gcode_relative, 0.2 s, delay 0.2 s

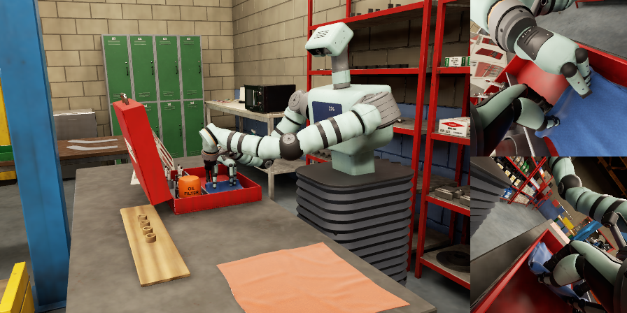R 454 -108 35, 0 29 -96, -1 96 29, 0, tips 11 29 106, 17 41 105, 2 43 106. L 531 -107 34, -1 29 -96, -1 96 29, 0, tips 12 -30 105, 17 -42 106, 3 -41 105. Base. Camera 933 1167 448, -35 -91 -22, -93 37 -3

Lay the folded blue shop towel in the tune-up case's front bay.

T1 G91 G1 X-0.1 Y-4.7 Z-3.3 A0.0 B0.0 C0.0 S0.0
T2 G91 G1 X0.0 Y-4.2 Z-3.3
